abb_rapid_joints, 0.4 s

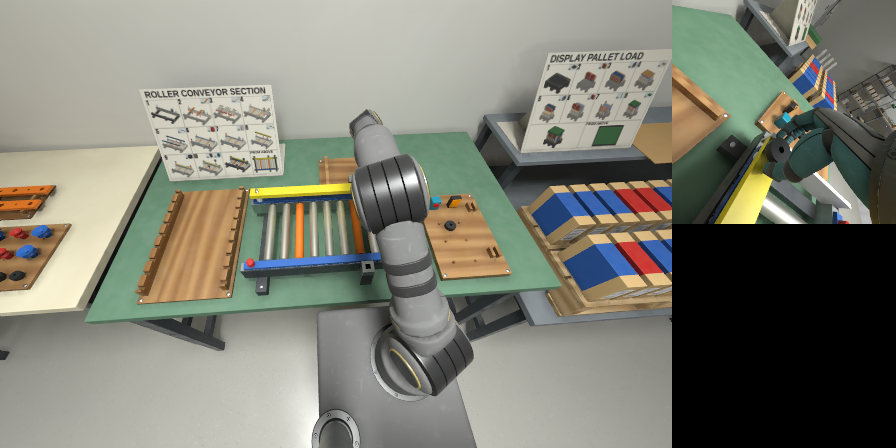R joints -30 34 -33 87 -20 68 102, 520 -58 936, 0 1 -100, -4 -100 -1, 35, tips 13 15 104, 20 63 105, 6 63 105. Torso joints 505. Base. Camera 11 154 1466, 57 -4 -82, -7 -100 0
MoveAbsJ [-29.8,34.1,-32.7,86.6,-20.4,67.6,102.1], vmax, fine, tool0;
g_MoveTo 35.2;
Set_thumb [12.6,15.3,104.4];
Set_index [20.1,63.0,105.1];
Set_middle [5.5,63.4,105.3];
Set_torso [505.4];
Set_base [0.0,0.0,0.0];

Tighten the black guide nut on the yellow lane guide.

MoveAbsJ [-22.4,14.1,-26.1,112.0,-29.5,27.2,57.4], vmax, fine, tool0;
g_MoveTo 35.4;
Set_thumb [12.7,15.6,104.4];
Set_index [20.1,64.0,105.1];
